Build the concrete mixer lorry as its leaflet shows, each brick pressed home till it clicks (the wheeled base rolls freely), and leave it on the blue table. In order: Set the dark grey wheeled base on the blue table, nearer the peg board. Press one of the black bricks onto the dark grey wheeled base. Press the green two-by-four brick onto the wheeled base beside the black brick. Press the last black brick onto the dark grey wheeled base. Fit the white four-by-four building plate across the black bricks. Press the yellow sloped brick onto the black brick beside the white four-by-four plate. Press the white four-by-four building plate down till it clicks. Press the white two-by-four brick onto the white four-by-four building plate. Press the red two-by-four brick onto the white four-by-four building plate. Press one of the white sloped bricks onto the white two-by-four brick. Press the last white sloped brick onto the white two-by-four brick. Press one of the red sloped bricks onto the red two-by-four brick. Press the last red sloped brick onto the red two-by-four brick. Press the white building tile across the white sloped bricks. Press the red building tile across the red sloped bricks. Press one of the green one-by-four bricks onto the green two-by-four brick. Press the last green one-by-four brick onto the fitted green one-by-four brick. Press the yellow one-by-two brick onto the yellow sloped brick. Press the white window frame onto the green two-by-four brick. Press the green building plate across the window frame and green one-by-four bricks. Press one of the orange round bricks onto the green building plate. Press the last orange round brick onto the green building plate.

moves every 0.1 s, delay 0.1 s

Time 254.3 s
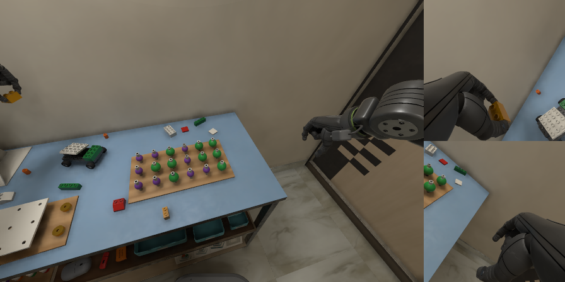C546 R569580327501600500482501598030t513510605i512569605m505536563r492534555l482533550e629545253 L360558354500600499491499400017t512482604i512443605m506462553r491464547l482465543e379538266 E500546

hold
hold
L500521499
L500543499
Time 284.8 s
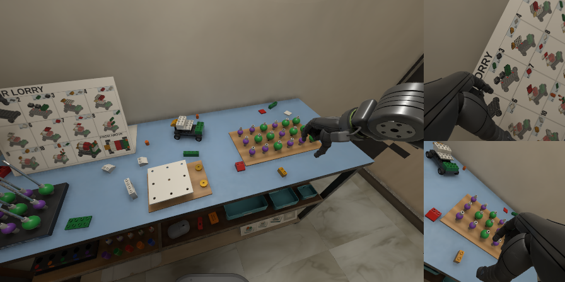C546 R569581327501600500482501598030t513510605i512569605m505536563r492534555l482533550e632545254 L344567347481598500491499400054t513506604i513415605m505464562r491466555l482467550e379544260 E500546

B483547501
B485541500
B487534499
B490526500
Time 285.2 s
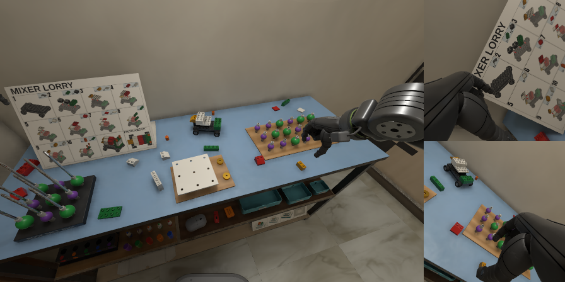C546 R569580327501600500483501598030t513510605i512569605m505536563r492534555l482533550e631545254 L344567347481598500491499400054t513506604i513415605m505464562r491466555l482467550e378544260 E500546

B493519500
B496511500
hold
hold
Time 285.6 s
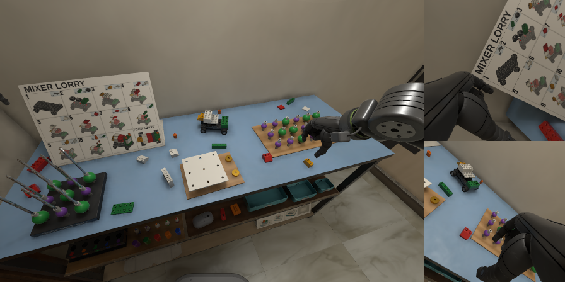C546 R569581327501600500483501598030t513510605i512569605m505536563r492534555l482533550e630545253 L344567347481598500491499400054t513506604i513415605m505464562r491466555l482467550e377544259 E500546

hold
hold
hold
L495518497500500501500
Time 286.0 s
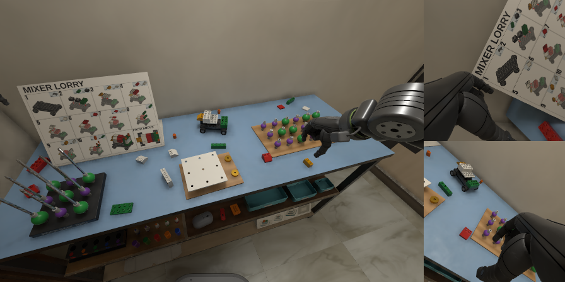C546 R569581327501600500482501598030t513510605i512569605m505536563r492534555l482533550e629545253 L343566347481598500491499400054t513506604i513415605m505464562r491466555l482467550e376544259 E500546

L491537496500500502500
L487554494500500503500
L485560493501499503500
L484562492501499503500
